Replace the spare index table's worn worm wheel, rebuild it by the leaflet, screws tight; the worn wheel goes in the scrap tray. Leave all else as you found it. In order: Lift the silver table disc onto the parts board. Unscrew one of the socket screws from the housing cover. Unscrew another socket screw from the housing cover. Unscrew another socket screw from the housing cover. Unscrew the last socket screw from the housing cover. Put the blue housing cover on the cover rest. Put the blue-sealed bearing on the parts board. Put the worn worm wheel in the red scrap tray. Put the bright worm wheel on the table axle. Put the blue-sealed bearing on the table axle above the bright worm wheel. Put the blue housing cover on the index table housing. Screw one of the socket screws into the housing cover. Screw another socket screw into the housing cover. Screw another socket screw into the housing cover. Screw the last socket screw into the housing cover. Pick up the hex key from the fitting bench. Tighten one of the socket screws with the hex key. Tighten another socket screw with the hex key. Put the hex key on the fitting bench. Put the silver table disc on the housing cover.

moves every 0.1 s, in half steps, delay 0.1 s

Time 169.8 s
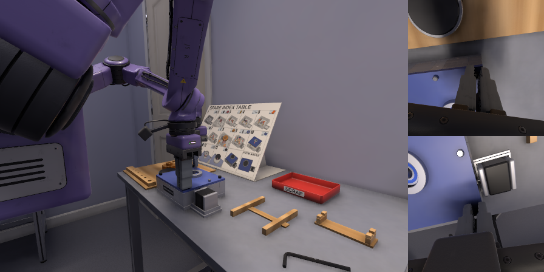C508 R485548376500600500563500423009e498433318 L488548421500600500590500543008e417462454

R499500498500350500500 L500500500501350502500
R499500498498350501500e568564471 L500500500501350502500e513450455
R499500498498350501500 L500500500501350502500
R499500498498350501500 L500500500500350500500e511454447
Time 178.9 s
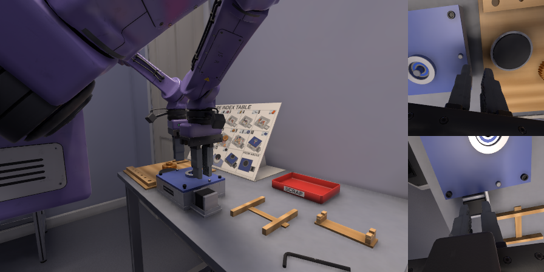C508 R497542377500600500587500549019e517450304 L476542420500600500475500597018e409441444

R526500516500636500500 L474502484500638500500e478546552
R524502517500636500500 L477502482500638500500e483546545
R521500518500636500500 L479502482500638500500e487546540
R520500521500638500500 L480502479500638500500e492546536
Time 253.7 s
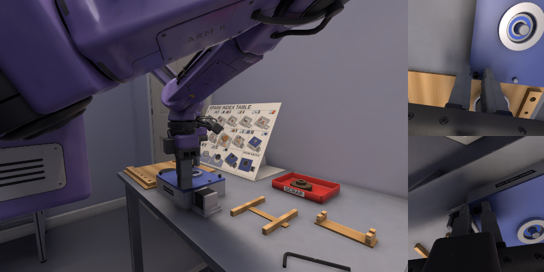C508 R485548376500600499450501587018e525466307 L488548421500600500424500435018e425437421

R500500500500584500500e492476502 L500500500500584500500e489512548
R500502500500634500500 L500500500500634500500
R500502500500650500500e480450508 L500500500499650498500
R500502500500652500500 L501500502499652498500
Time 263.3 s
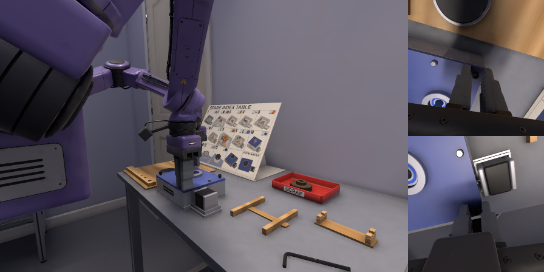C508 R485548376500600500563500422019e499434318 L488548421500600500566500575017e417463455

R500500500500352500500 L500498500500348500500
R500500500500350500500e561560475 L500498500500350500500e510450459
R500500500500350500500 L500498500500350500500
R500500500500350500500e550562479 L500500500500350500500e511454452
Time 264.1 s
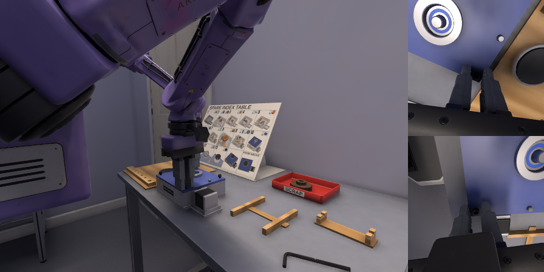C508 R485548376500600500564501577019e519454310 L488549421500600500413500549017e421446439

R500500500500350500500 L498498501500350500500
R500500500500350500500e524554490 L500498500500350500500
R500500500500350500500 L500500500500350500500
R500500500500356500500e520550490 L500500500500358500500
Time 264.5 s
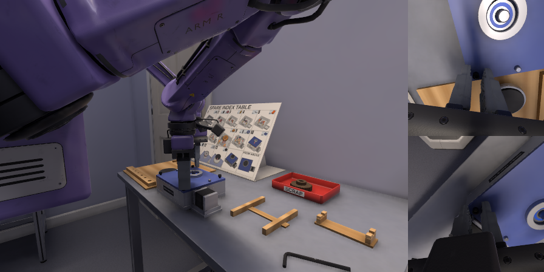C508 R485548376500600500481500598019e524463308 L488548421500600500407500464017e424439427

R500500500500398500500 L500500500500398500500
R500500500500446500500 L501500502500446500500
L501500502
hold
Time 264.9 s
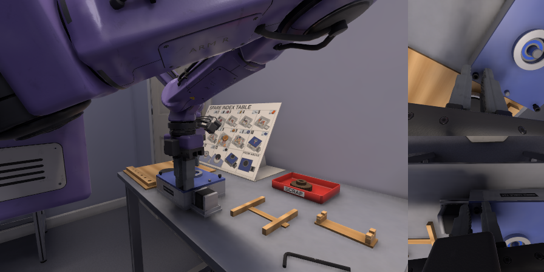C508 R485548376500600500425500566019e526470307 L488548421500600500449500414017e426437417

hold
hold
R499500498500550500482 L499500498500550500483
R500500500500598500500e488468504 L498500501500598500500
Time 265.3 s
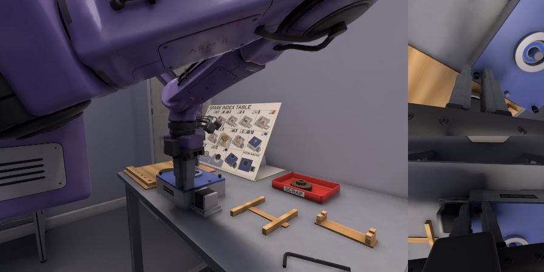C508 R485548376500600500424500565019e526470307 L488548421500600500450500413017e426437417

R500500500500636500500 L498500501500636500500
R500500500500648500500e481454507 L499500503499648498500
R500500500500650500500 L499500503499650498500
R500500500500652500500e475450513 L501500502499650498500e482534579
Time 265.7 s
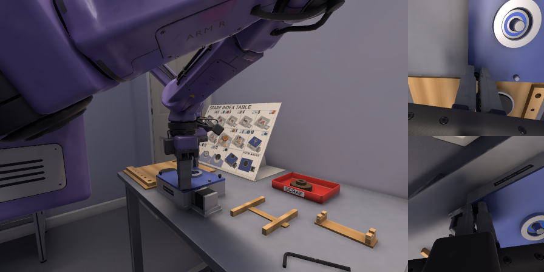C508 R485548376500600500480500598009e524463307 L488548421500600500407500462009e424439426

R500502500500652500500 L501500502500650500500
R500502500498652501500e468446517 L501500502500650500500e484546574
R500502500498650501500 L501500502500650500500
R500502500498650501500e459446521 L501500502498650501500e484554565
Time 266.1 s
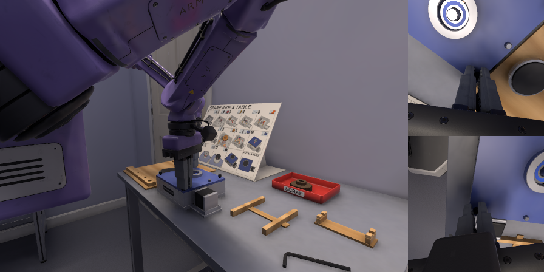C508 R485548376500600501563500577008e519454309 L488548421500600500412500548008e421445438

R501502502500650500500 L501500502500650500500
R501502502500650500500e449444524 L503500501500650500500e487556554
R501502502499650498500 L503500501500652500500
R501502502499650498500e439444530 L503500501498652501500e490556546
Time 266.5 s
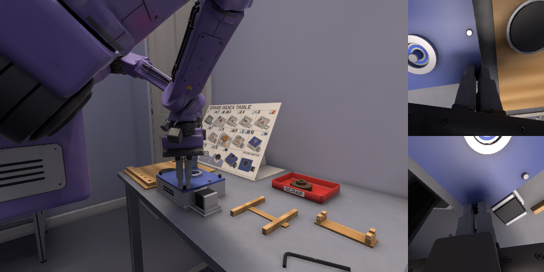C508 R485548375500600500600500500008e511444313 L488549421500600500481500598008e419453448

R501502502500652500500 L502500499498650501500
R501502502500652500500 L502500499497650499500e490556537
R501502502500650500500 L502500499499650498500
R501502502500650500500e419458535 L502500499499650498500e491554530
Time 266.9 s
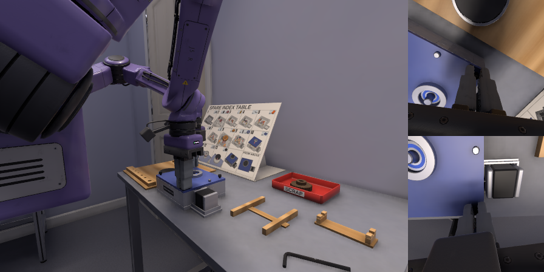C508 R485548376500600500563500423008e500435318 L488549421499600500564500577008e418462455

R501502502499650498500 L502500499499650498500
R501502502499650498500e418470534 L502500499500650500500e493554522
R501502502499650498500 L502500499500652500500
R500502500501650497500 L502500499500652500500
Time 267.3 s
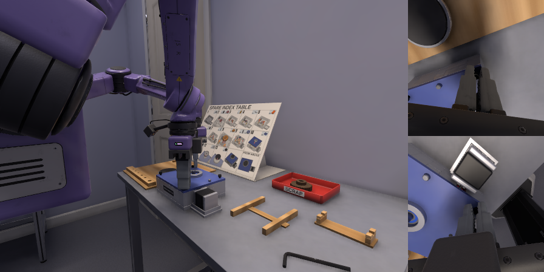C508 R485548376499600500480499402008e487428323 L488549421500600500600500499008e416471459

R500502500501650497500e422484532 L500500500497652499500e494548514
R500502500499650498500 L500500500497650499500
R500502500500650500500 L500500500499650498500e495552512
R500502500500634500500 L500500500500634500500
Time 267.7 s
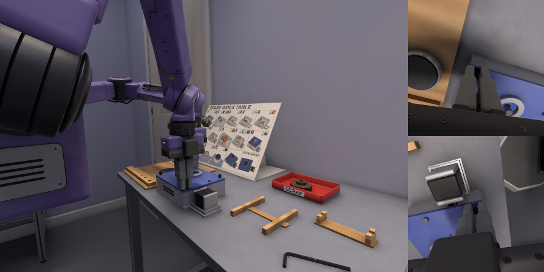C508 R485548376500600500412500453008e474425328 L488548421500600500562500422008e416479461

R500502500499552498500 L500500500500552500500
R500502500499458498510 L500500500500458500510e503488496
R500502500499384498500 L500500500500386500500
R500502500500356500500 L499502498500356500500e503460492
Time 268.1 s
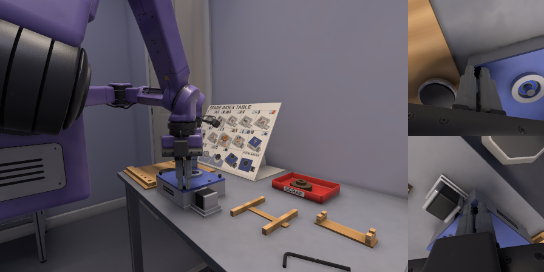C508 R485548376500600500400500494012e467425331 L488548421500600500524500403018e415483462

R502500499500348500500 L501500497500350500500
R500498500500348500500 L499500498500348500500e503458489
R500500500500350500500e581518469 L500500500500348500500
R500500500500350500500 L498500501498348501500
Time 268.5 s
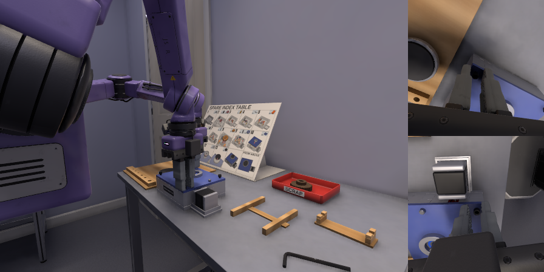C508 R485549376500600500439500420018e479426326 L488549421500600500589500454018e416475460

R500500500500350500500 L500500500498350501500
R500500500500350500500e582536466 L500498500500350500500e506448477
R500500500500350500500 L500498500501350502500
R500500500500350500500e584550466 L500498500500348500500e509452473
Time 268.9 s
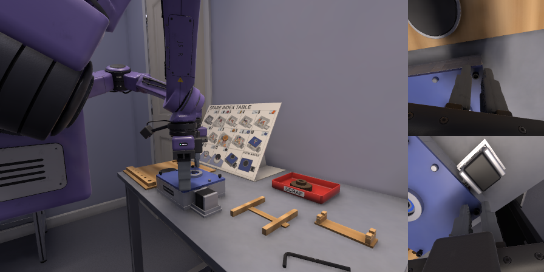C508 R485549376500600500523500403018e492430321 L488549421500600500592500540018e417467457

R500500500500350500500 L500500500500348500500
R500500500500352500500e575556470 L500500500500350500500e509450466
R500500500500352500500 L500500500500350500500
R500500500500350500500e561562475 L500498500500350500500e510450459
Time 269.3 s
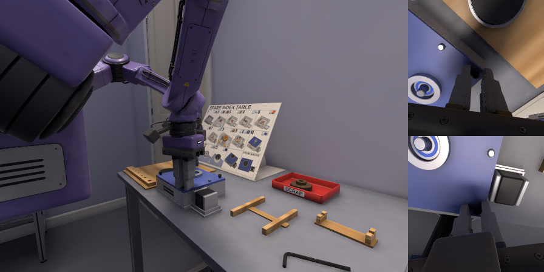C508 R485549376500600500590500457018e506439316 L488549421500600500527500596018e418458452

R502500499500350500500 L500500500500348500500
R500500500500350500500e549562477 L500500500498350501500
R500500500500350500500 L500500500500350500500
R500500500500350500500e538560482 L500498500500350500500e512456442
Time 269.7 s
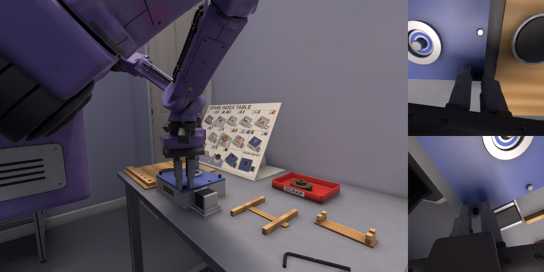C508 R485549376500600500591500542018e515449311 L488549421500600500442500582018e420450444

R500500500502350499500 L500498500500350500500
R500500500502350499500e531556486 L498498501500350500500
R500500500500350500500 L501500502500350500500
R500500500500350500500e524554490 L500500500500350500500e515470429
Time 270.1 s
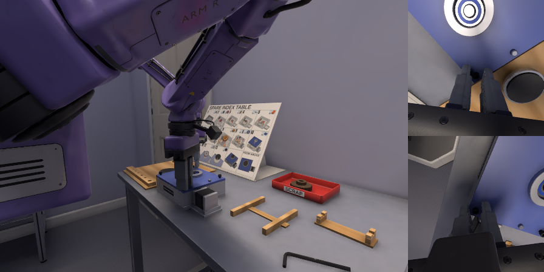C508 R485549376500600500525500597018e521459309 L488549421500600500400500507018e423442433

R500500500500350500500 L501500502500350500500
R500500500500366500482 L500500500500366500482
R500500500500446500500e507518496 L500500500500448500500e505492475
R500500500500542500500 L500498500502542499500
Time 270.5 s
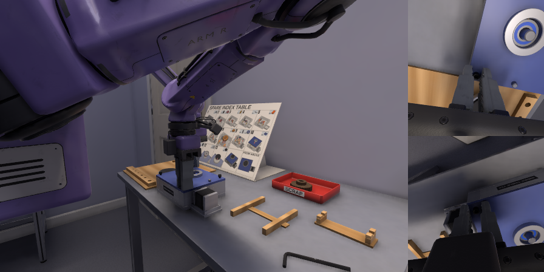C508 R485549376500600500443500582018e525467307 L488549421500600499430499428008e425438421

R500502500500614500500e488468504 L500498500502614499500e487516561
R500502500500644500500 L500498500500644500500
R498502501500650500500e479452511 L500498500500652500500
R498502501500652500500 L500498500498652501500
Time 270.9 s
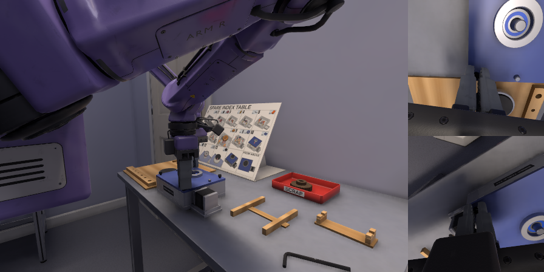C508 R485548376500600500479500598008e524463307 L488549421500600501408500462008e424439426

R498502501500652500500e472448515 L500498500497650499500e482542577
R498502501500652500500 L500498500497650499500
R498502501500650500500e465446518 L500498500497650499500e482550570
R499502503500650500500 L500498500498650501500
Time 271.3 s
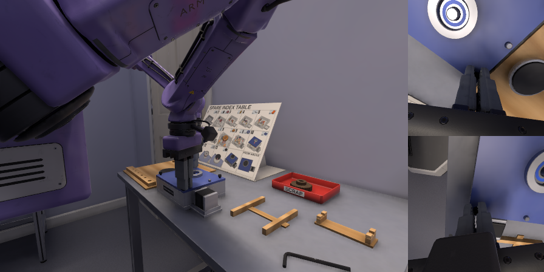C508 R485549375500600500563500578008e519454309 L488549421500600501412500548008e421445439

R499502503500650500500e456444523 L500498500498650501500e488556558
R499502503500652500500 L500498500500652500500
R499502503500652500500e444444527 L500498500500652500500e487558549
R501502502500652500500 L500498500500650500500
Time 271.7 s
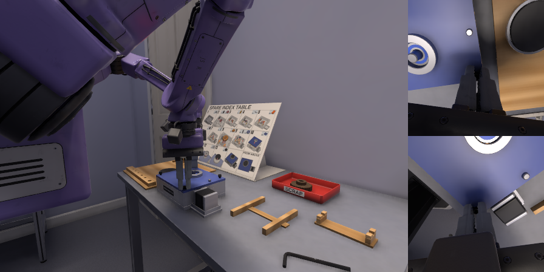C508 R485549375500600500600500501008e512444313 L488549421500600500481500598008e419454448

R501502502500650500500e433446531 L500498500498650501500
R501502502499650498500 L500498500498650501500
R501502502499652498500e421452534 L500498500498650501500e492554531
R503502501499652498500 L500498500499650498500
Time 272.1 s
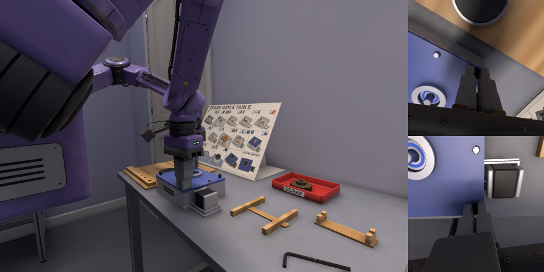C508 R485549375499600500564500423008e501435318 L488549421500600500564500577008e418463455

R503502501501652497500 L500498500499650498500e492554524
R503502501501650497500 L500500500499652498500
R503502501499652498500e417474536 L500498500500652500500e496550518
R503502501499652498500 L500498500500650500500
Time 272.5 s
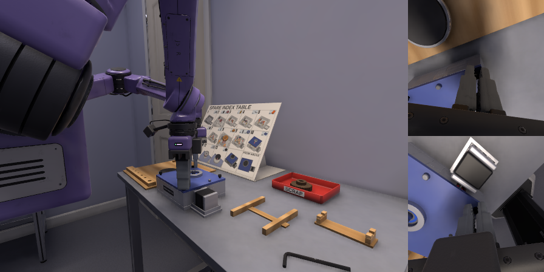C508 R485549376499600500481500402008e487428323 L488549421500600500600500499008e416472459

R502502499499652498500 L500498500500650500500e496550513
R502502499499652498500 L500500500500650500500
R500502500499652498500e428494531 L500500500499652498500e497548511
R500502500500642500510 L500500500500644500510
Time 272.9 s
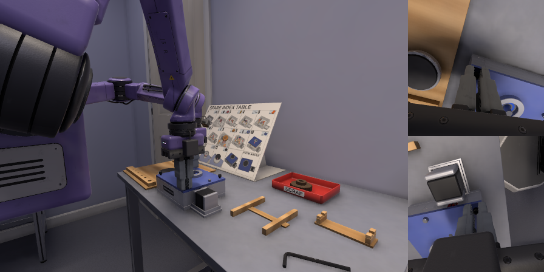C508 R485549376500600500412500453009e473425328 L488549421500600500563500422009e416480461

R501502502502602499500 L500500500500602500509
L500500500500554500500
R500500500499518498500
hold
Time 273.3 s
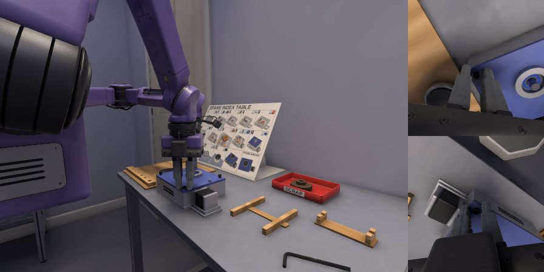C508 R485549376500600500401500517019e465425332 L488549421500600500502500400018e415485462

hold
L500500500500500500500
hold
hold
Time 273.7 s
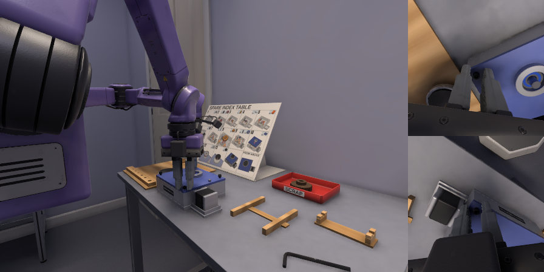C508 R485549376500600500402500519019e464425332 L488549421500600500500500400018e415485462

R504478498500484500500 L497478499500484500500e493494504
R508458498500462500500 L493460499500464500500e488476504
R515458499501426502500 L485458501500428500500e484462504
R520474499500394500500 L478474500500396500500e482450500
R526490498500374500500 L476490501500374500500e480452501
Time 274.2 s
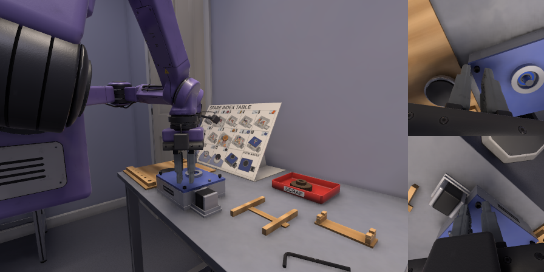C508 R486544376500600500400500500019e466423327 L487544421500600500518500402018e414482463

R529498499500364500500 L473498500500366500500e479452499
R528500501500364500500 L473498500500364500500e482450496
R528500501500362500500 L472498499498364501500e481452494
R527498504500362500500 L471498497498364501500e482450491
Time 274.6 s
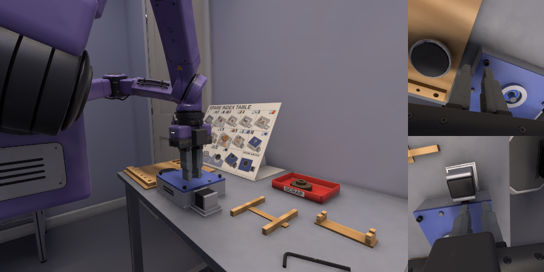C508 R491543375500600500428500430019e480424321 L482543421501600500580500441018e410474463

R529500503500362500500 L473500496498364501500e484454490
R528500506500364500500 L472500494501364502500e488450486
R528500506500364500500 L474500493501362502500e487448484
R527500509500364500500 L473498491501362502500e490448480
